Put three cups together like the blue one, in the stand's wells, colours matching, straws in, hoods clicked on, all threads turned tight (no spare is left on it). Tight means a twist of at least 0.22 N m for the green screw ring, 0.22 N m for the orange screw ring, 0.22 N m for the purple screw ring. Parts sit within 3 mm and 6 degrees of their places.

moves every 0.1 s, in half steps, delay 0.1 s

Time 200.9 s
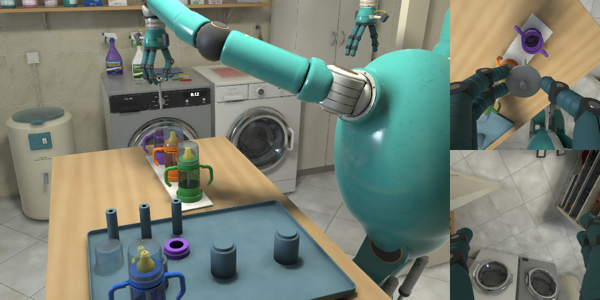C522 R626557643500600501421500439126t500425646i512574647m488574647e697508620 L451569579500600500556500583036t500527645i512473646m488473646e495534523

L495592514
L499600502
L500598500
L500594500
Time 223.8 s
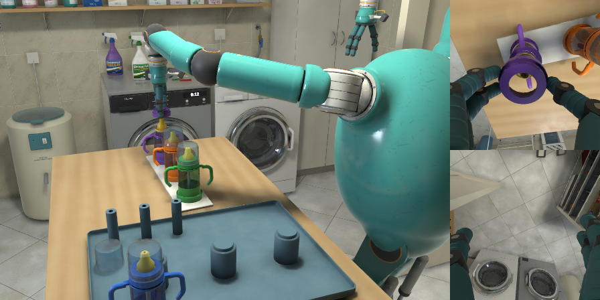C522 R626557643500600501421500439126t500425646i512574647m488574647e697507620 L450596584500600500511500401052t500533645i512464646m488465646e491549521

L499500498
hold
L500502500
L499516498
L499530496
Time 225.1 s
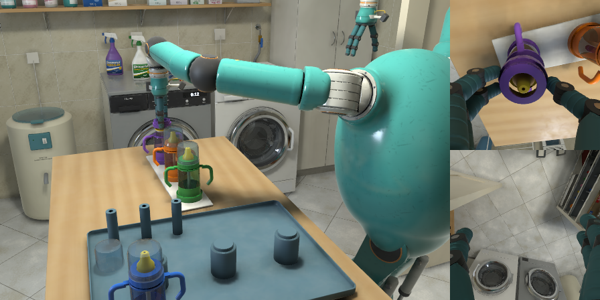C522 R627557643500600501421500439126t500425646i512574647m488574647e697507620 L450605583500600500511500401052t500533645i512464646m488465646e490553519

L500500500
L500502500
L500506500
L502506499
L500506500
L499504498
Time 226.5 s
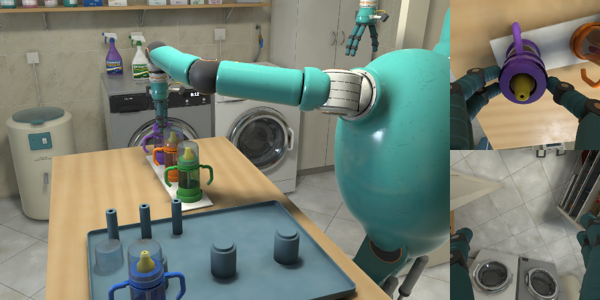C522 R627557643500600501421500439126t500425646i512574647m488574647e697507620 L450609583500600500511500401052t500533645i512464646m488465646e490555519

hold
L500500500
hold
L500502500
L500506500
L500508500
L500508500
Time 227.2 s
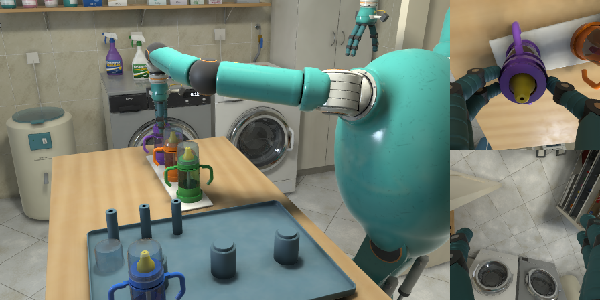C522 R627557643500600501421500439126t500425646i512574647m488574647e697507620 L450610583500600500511500401052t500533645i512464646m488465646e490555519

L500506500500514500500
L500508500499540498500
L500508500498564499500
L500506500498580499500
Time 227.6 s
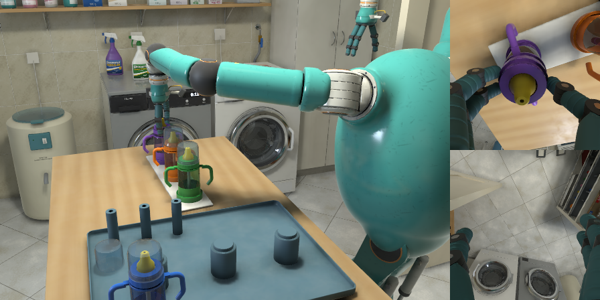C522 R627557643500600501421500439126t500425646i512574647m488574647e697507620 L450610583500600501491501400052t500533645i512464646m488465646e489556519

L498506501498588501500
L498506501500588500500
L500506500499590498500
L500506500498590499500
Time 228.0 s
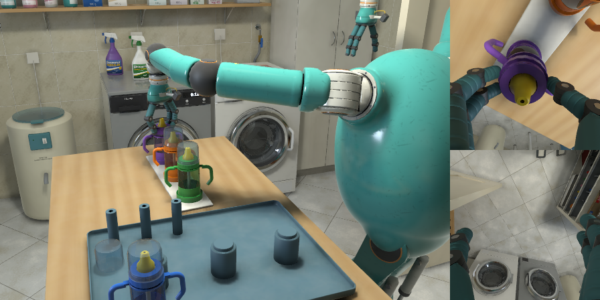C522 R627557643500600501421500439126t500425646i512574647m488574647e697507620 L450610583500600501433501425052t500534645i512464646m488465646e490556519

L500506500498590501500
L500508500500590500500
L499506498500590500500
L500506500498590499500
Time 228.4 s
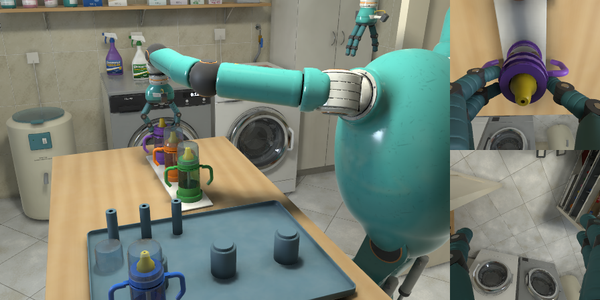C522 R627557643500600501421500439126t500425646i512574647m488574647e697507620 L450610583500600501401500483052t500534645i512464646m488465646e490556519

L500506500498590499500
L500506500500590500500
L499506498500590500500
L499506498500590500500
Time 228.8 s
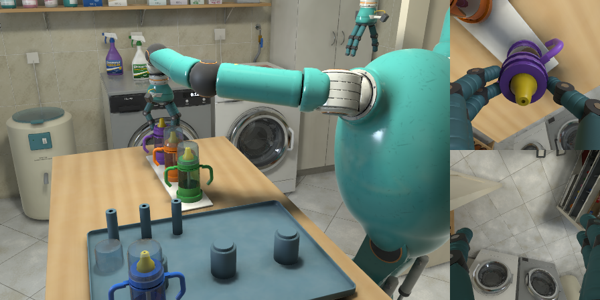C522 R627557643500600501421500439126t500425646i512574647m488574647e697507620 L450610584500600500412500548052t500534645i512464646m488465646e490557520

L499506498499588498500
L499506498499590498500
L501506498500590500500
L501506498500590500500t500479495
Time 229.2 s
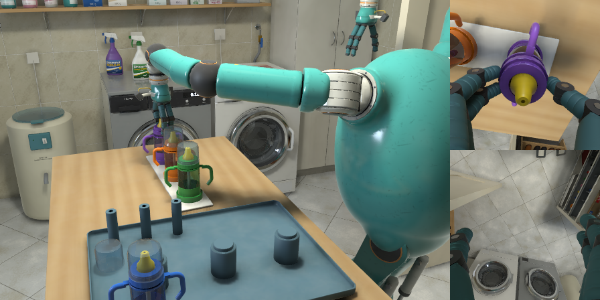C522 R627557643500600501421500439126t500425646i512574647m488574647e697507620 L450610584500600500460500592052t500534645i512464646m488465646e490557520

L499506498500590500500
L499508498500590500500
L499508498500590500500
L499506498499590498500
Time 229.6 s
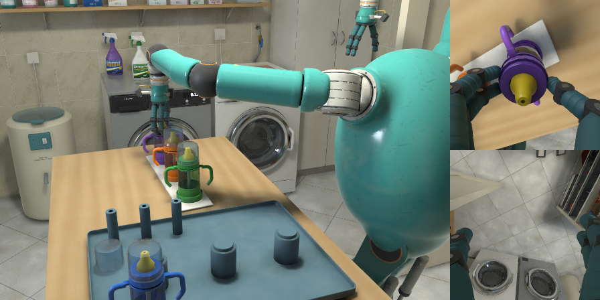C522 R627557643499600501421500439126t500425646i512574647m488574647e697507620 L450611583500600501526500597052t500534645i512464646m488465646e489557519

L499506498499590498500
L498506499500590500500
L498506499500590500500
L499506498499590498500
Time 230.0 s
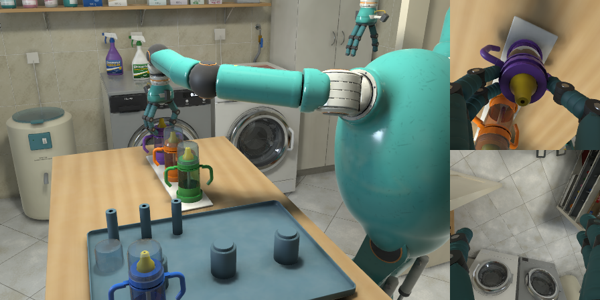C522 R627557643500600501421500439126t500425646i512574647m488574647e697507620 L450611583500600500580500560052t500534645i512464646m488465646e489557519

L499506498499590498500
L498506499500590500500
L498506499500590500500
L498508499499590498500
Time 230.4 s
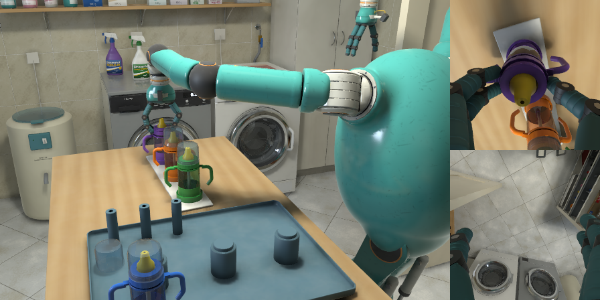C522 R627557643500600501421500439126t500425646i512574647m488574647e697507620 L450611583500600500600500497052t500534645i512464646m488465646e489558519

L498506499499590498500
L499506498499586498500
L499508498500576500500
L499508498500560500500
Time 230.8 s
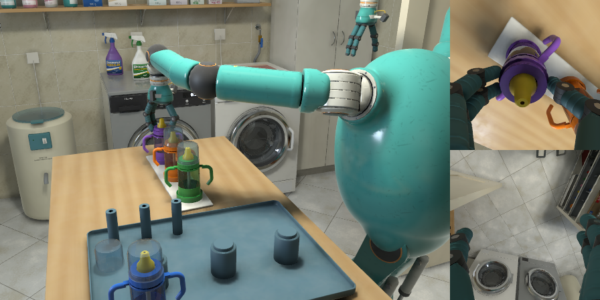C522 R627557643500600501421500439126t500425646i512574647m488574647e697507620 L450611583500600501579500438052t500534645i512464646m488465646e489558519

L499508498498532499500
hold
hold
hold
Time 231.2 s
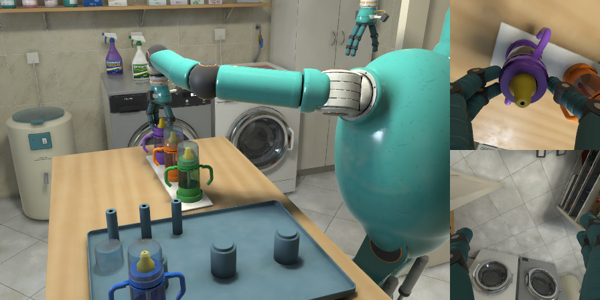C522 R627557643500600501421500439126t500425646i512574647m488574647e697507620 L450611583500600500565500424052t500534645i512465646m488465646e489558519

L501502502t500487498i500514498m500508499
L501496502t500498500i500502500m500502500
L501496502t500501500i500499500m500499500
L500498500500496500500t500502500i500497500m500497500
L500498500500474500500t500503500i500497500m500496500
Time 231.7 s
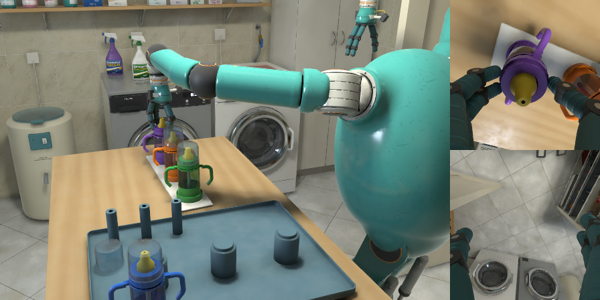C522 R626557643500600501421500439126t500425646i512574647m488574647e697507620 L450611583500600500565500424055t500536646i512463646m488465646e489558519

L500500500500448500500t500506500i500495500m500494500
L501500502501424502500m500496500
L501502502501408502500i500498500
L500502500500402500500
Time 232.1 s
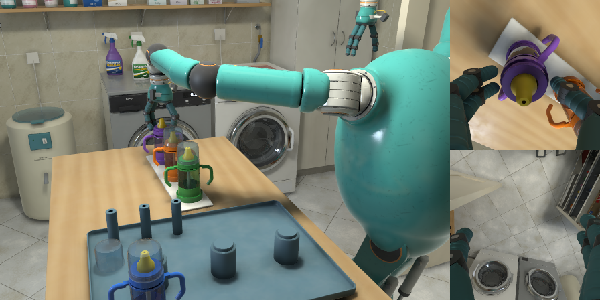C522 R627557643500600501421500439126t500425646i512574647m488574647e698507620 L450610583500600500587500451065t500541646i512459646m488459646e489558519

L500502500500400500500
L500500500498398501500
L500500500499398502500
L499500502501398502500
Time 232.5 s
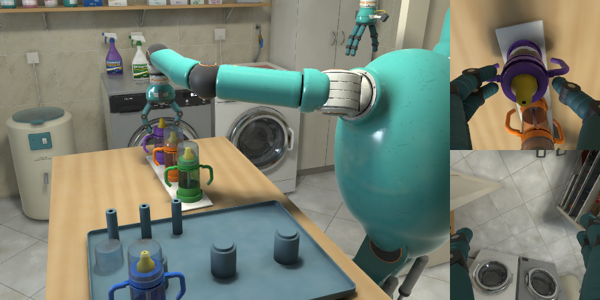C522 R627557643500600501421500439126t500425646i512574647m488574647e698507620 L450610583500600500594500533067t500542646i512459646m488459646e489558520

L498502501500398500500
L500502500500398500500
L500500500501400502500
L500500500501398502500
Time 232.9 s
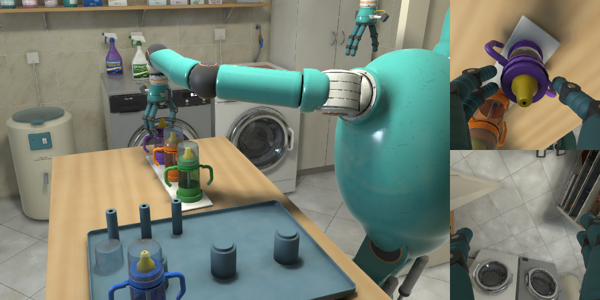C522 R627557643500600501421500439126t500425646i512574647m488574647e698507620 L450610583500600500554500584067t500542646i512459646m488459646e490558520

L500500500500400500500
L498500501500400500500
L498500501500400500500
L500500500499398502500
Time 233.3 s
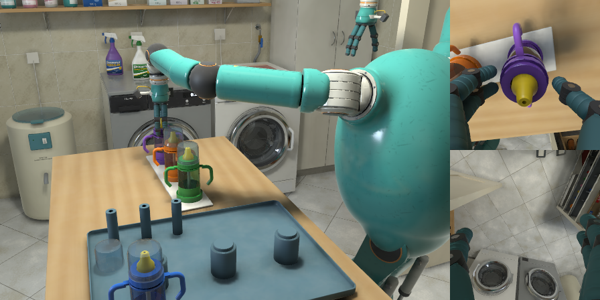C522 R627557643500600501421500439126t500425646i512574647m488574647e697507620 L450610583500600500481500598067t500542646i512459646m488459646e490558520

L500502500499398502500
L500500500500398500500
L500500500500400500500
L500500500500400500500
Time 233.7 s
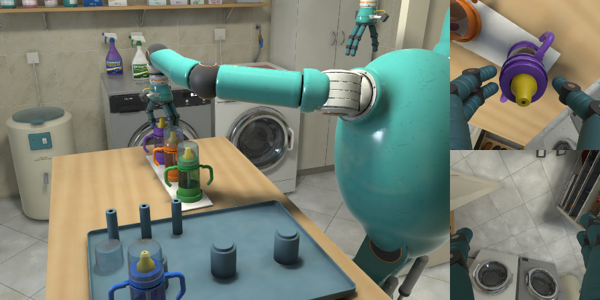C522 R627557643500600501421500439126t500425646i512574647m488574647e697507620 L450610583500600500418500557067t500542646i512459646m488459646e490558520

L500500500501398502500
L499500498501398502500
L499502498500398500500
L499502498500398500500
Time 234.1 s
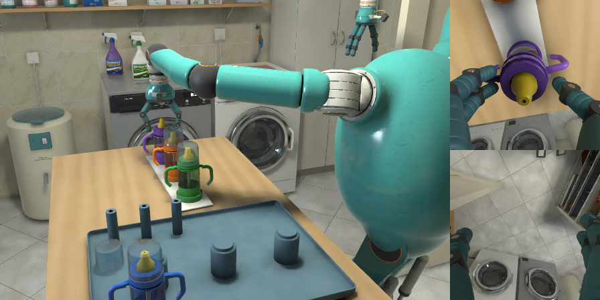C522 R627557643500600501421500439126t500425646i512574647m488574647e697507620 L450610583500600500401500485067t500542646i512459646m488459646e489558520

L502500499500398500500
L502500499500400500500
L500500500498400501500
L499500498498398501500e499492498
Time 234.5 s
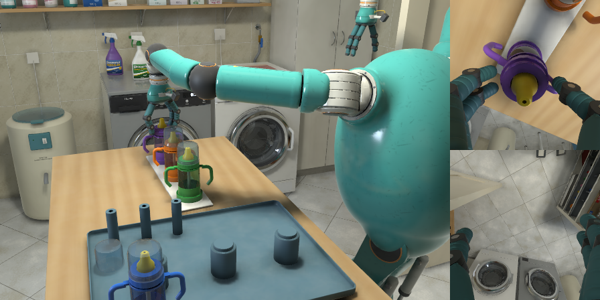C522 R627557643500600501421500439126t500425646i512574647m488574647e697507620 L450610583500600500439501421067t500542646i512459646m488459646e489558519

L502500499501402502500
L500500500501416502500
L500498500501434502500
L500500500500464500500
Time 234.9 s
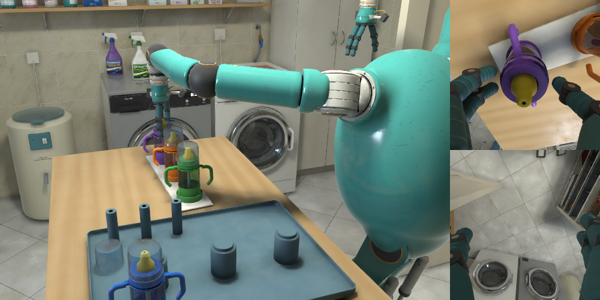C522 R627557643500600501421500439126t500425646i512574647m488574647e698508620 L450610583500600500505500400067t500542646i512459646m488459646e489557519

L500502500500488500500
hold
hold
Lt500496499i500504500m500504500
